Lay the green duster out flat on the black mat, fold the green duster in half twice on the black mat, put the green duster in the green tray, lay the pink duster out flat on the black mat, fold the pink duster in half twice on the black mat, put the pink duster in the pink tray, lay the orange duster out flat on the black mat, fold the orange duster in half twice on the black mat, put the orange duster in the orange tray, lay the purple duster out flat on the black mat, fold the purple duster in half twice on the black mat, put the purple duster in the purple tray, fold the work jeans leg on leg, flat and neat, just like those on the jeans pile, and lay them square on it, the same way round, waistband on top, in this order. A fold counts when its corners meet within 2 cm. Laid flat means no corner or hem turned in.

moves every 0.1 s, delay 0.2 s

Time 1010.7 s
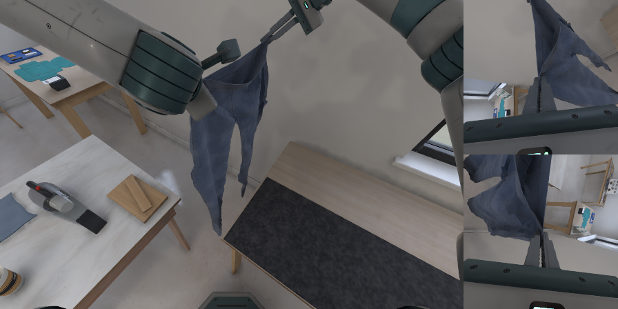C549 R525561428435570528441430540005e600534331 L479561359496552585558571459003e404494315 E500549

R499529497e496531502 L499529497e501532504
R499527498e495529502 L499528497e501530503
R500524498e495527502 L499524497e500528502
R500522497e494525502 L499523498e500526501
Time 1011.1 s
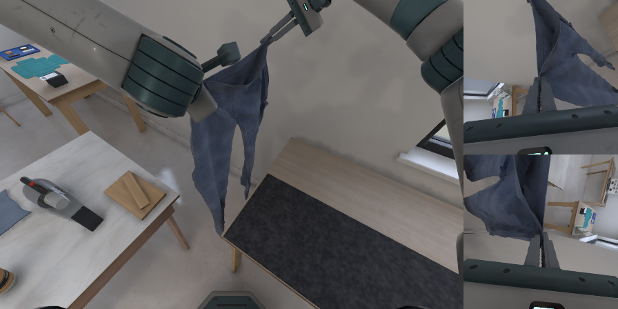C549 R525562428435570528441430540005e601535331 L479563359496552585558571460003e404495316 E500549

R500521497e494525502 L499522498e499526501
R499521497e494525502 L500522498e500526501
R499522498e494526502 L500522498e500527501
R499522498e494526502 L500523498e500527501
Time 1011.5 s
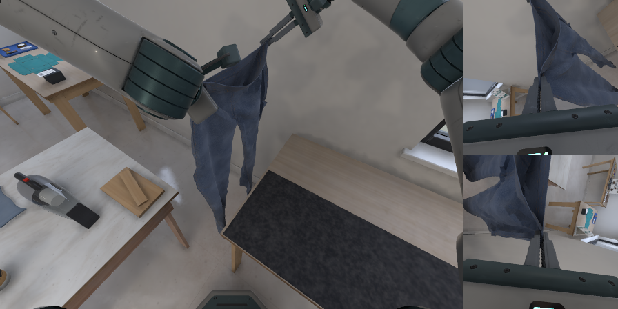C549 R525562428435570528441430540005e601535331 L479563359496552585558571460003e404495316 E500549

R500523498e494527502 L499523498e499528501
R500522498e494526502 L499522498e499527500
R500522498e495526502 L499522497e499527500
R499522497e495526502 L499523497e499528501
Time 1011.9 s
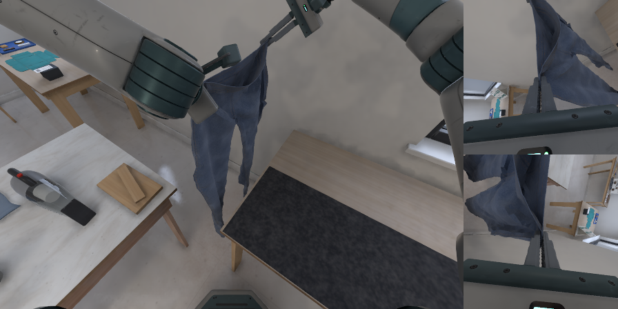C549 R525562428435570528441430540005e601535331 L479563359496552585558571459003e405495316 E500549

R499521497e495526502 L499522497e499527501
R500522498e495526502 L499523498e500527501
R500522498e495525502 L500522498e500526501
R500523498e495526502 L500523498e500527501
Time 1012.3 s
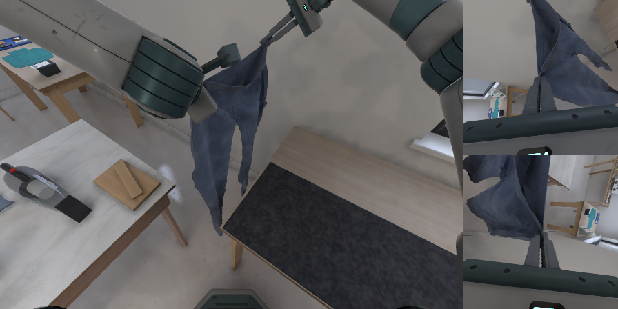C549 R525562428435570528441430540005e601535331 L479563359496552585558571459003e404495316 E500549

R500523498e495526502 L500523498e500528501
R500523498e495527502 L499524498e499528501
R500522498e495526502 L499523498e499527500
R499522498e495526502 L499523498e499527500
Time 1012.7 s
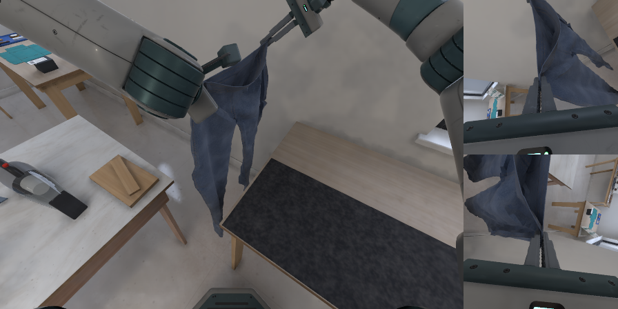C549 R525562428435570528441430540005e601535331 L479563359496552585558571459003e405495316 E500549

R499522498e495526502 L499522498e499527500
R499522498e495526502 L499522498e499527501
R500522498e495526502 L499522498e500527501
R500522498e495526502 L499522498e500527501
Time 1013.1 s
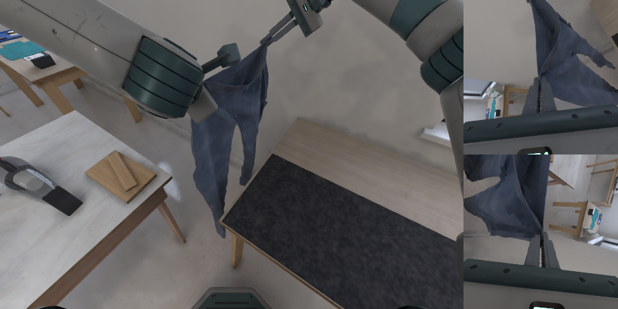C549 R525562428435570528441430540005e601534331 L479563359496552585558571459003e404495316 E500549

R500521498e495526502 L500522498e500526501
R500522498e495526502 L500523498e500527501
R500522498e495526502 L500523498e500527500
R500524498e496528502 L499525498e500529501
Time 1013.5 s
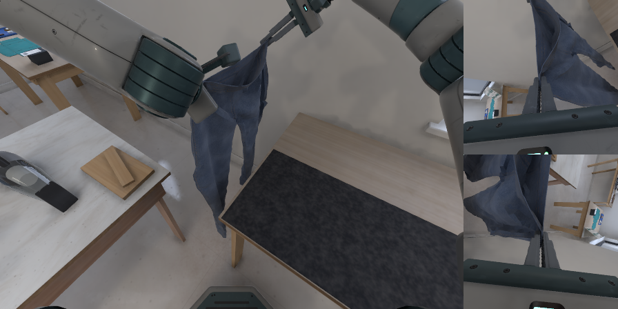C549 R525562428435570528441430540005e601535331 L479563359496552585558571459003e404495316 E500549

R500523498e495527502 L499523498e499528501
R499523498e496526502 L499523498e500528501
R500522498e495525502 L499522498e500527500
R500521498e495526502 L499522498e500527500
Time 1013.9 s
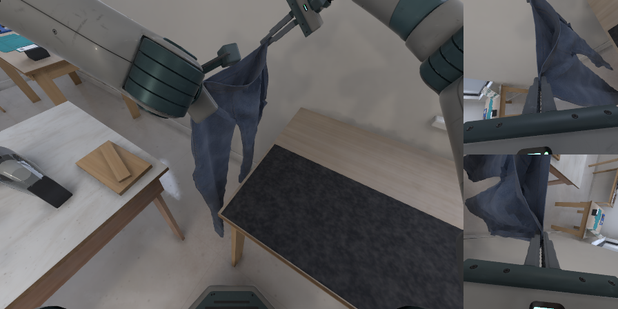C549 R525562428435570528441430540005e601535331 L479563359496552585558571459003e404495316 E500549

R500519498e495525502 L500520498e499525499
R499516498e494523502 L500517498e498523498
R499511498e494517502 L500512498e498518498
R500505498
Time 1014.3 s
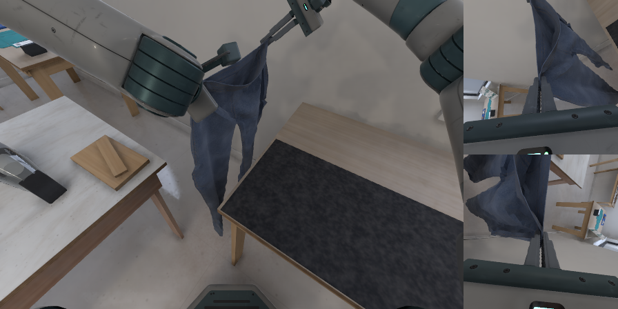C549 R525561428435570528441430540005e600534331 L479562359496552585558571459003e404495316 E500549

R500501498
hold
hold
L499499498
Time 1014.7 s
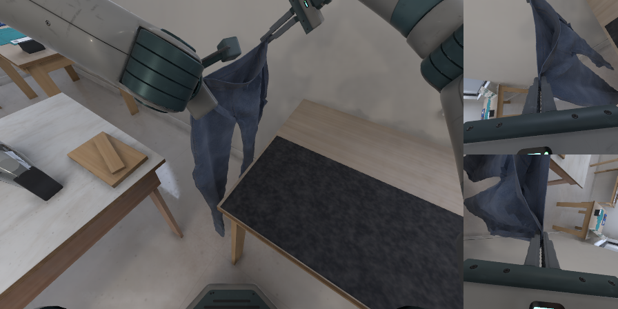C549 R525560428435570528441430540005e600533331 L479561359496552585558571459003e404494315 E500549

hold
hold
B499498500
B496494500
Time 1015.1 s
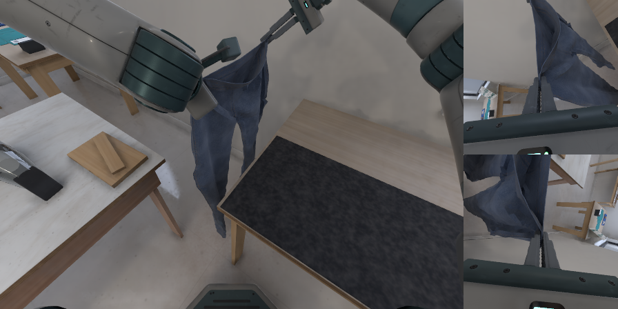C549 R525560428435571528441430540005e600533331 L479561359496552585558571459003e404494315 E500549

B491487500
B486480500
B481474501
B477468501
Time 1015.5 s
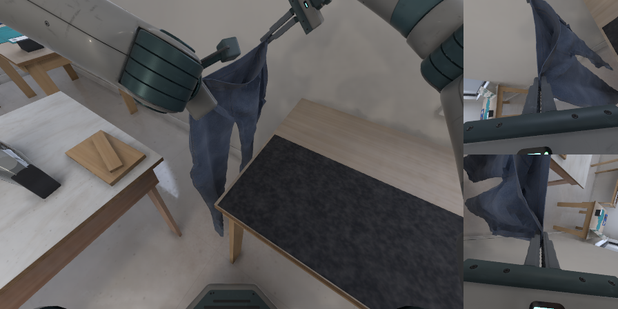C549 R525560428435571527441430540005e601533331 L479561359497552585558571459003e405494314 E500549

B473462500
B470457500
B467453501
B464449501
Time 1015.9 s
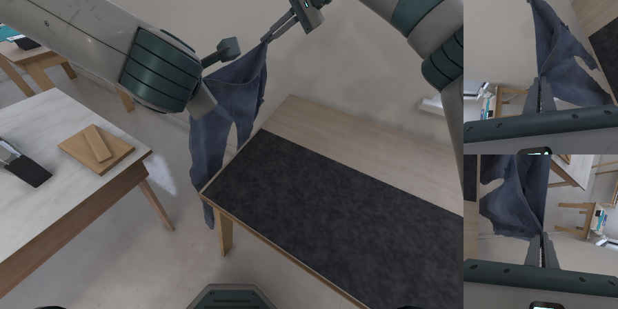C549 R525560428435571528441430540005e601533331 L479561359496552585558571459003e404494315 E500549

B462446501
B460444500
B459442500
B459442501
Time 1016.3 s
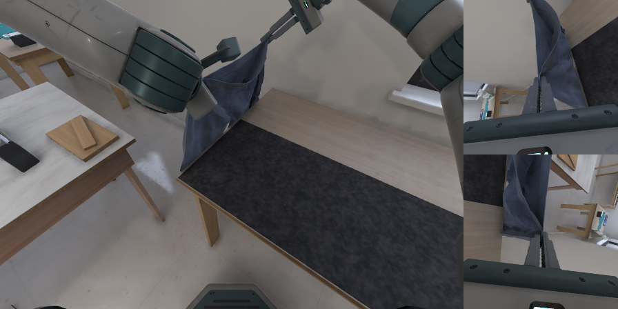C549 R525560428435571528441430540005e600533331 L479561359496552585558571459003e404494315 E500549

B460442501
B461444500
B462446500
B463448501
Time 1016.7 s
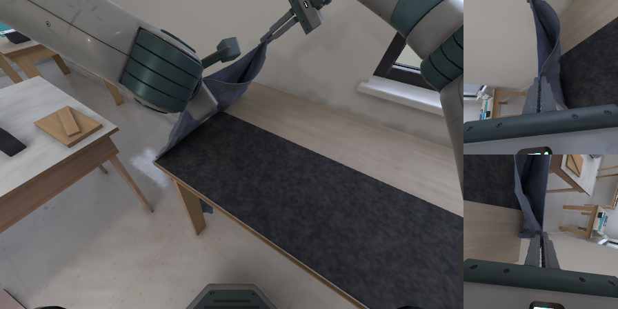C549 R525560428435570528441430540005e600534332 L479561359496552585558571460003e404494315 E500549

B466451501
B469456500
B472461500
B476467500
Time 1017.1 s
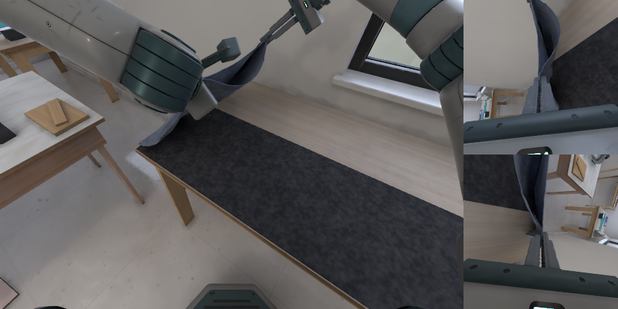C549 R524560429434570528441429540005e600534332 L479561359496552585558571460003e403494316 E500549

B481473501
B486479500
B490485500
B494492500
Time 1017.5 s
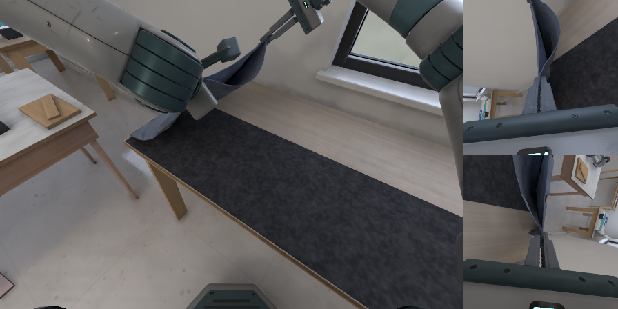C549 R524560429434570528441429540005e599534332 L479561359496552585558571460003e403494316 E500549

hold
hold
hold
hold
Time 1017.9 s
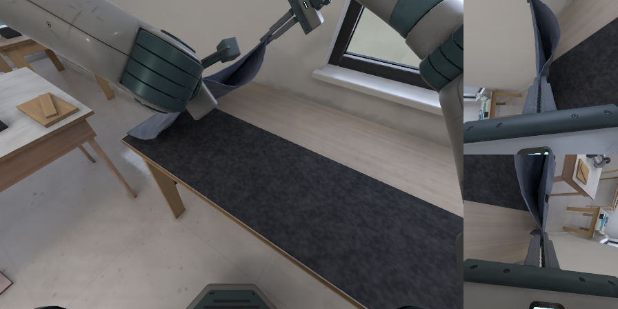C549 R524560429435570528441430540005e600534332 L479561359496552585558571460003e404494315 E500549

hold
R501498497 E501500
L500498498 E517500
E545500
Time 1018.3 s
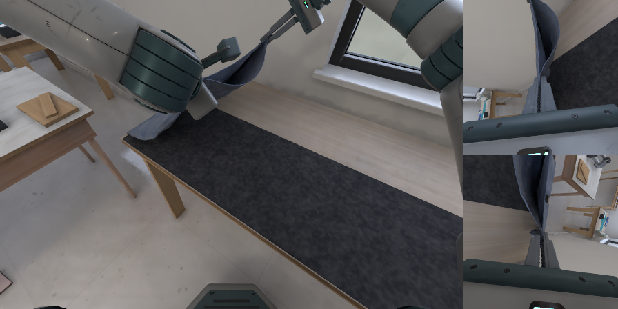C549 R525560428435570528441430540005e600534331 L479561359496552585558571460003e404494315 E500549

E576500
R500498498 E595500
E593500
E569500
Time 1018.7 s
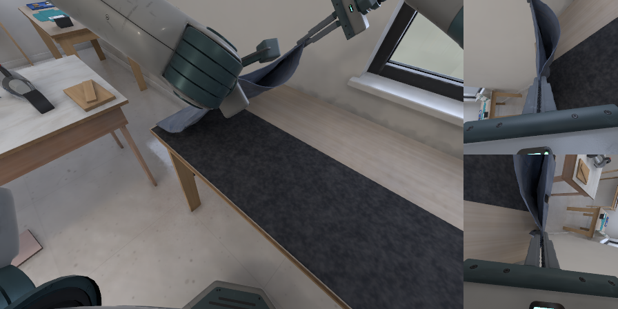C549 R575560415444570544454430554005e623534302 L513561360518552584545571446003e429494337 E515549

hold
hold
hold
hold
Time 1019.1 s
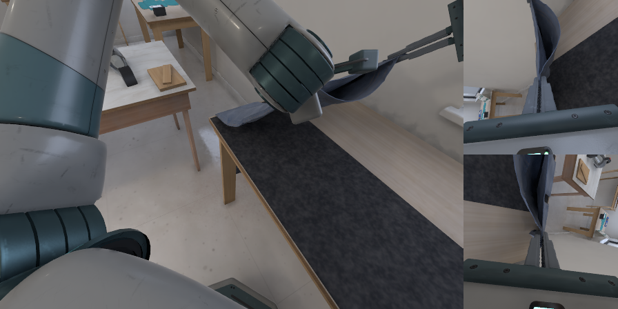C549 R616560393456570555467430563005e637534272 L543561354537552577532571437003e456494351 E528549

hold
hold
hold
hold
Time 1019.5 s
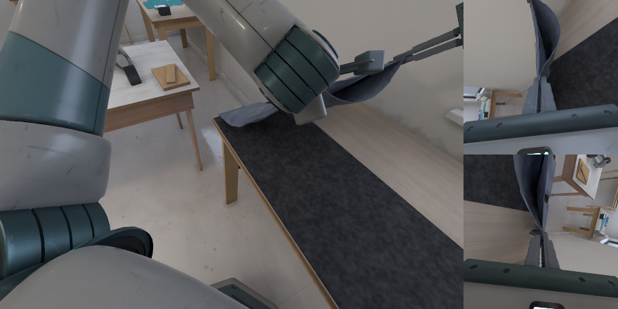C549 R617560393456570556468430563005e637534271 L544561354537552577531571437003e457494351 E529549

hold
hold
hold
hold
